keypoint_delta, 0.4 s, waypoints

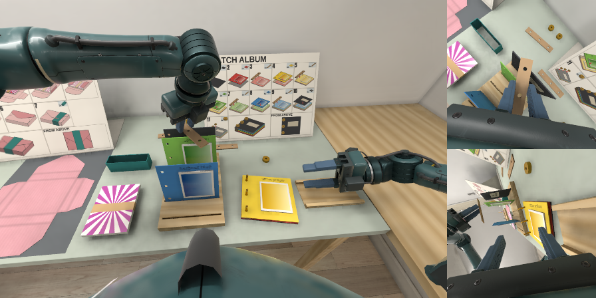R 228 408 303, -94 31 10, 31 95 -3, 62. L -98 296 383, -28 90 32, 76 0 65, 23. Base. Head -5 45. Camera 490, 0 71 71, 100 0 0

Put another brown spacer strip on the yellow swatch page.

R500500500 L583500438537500498562500546 B500500500 E500500
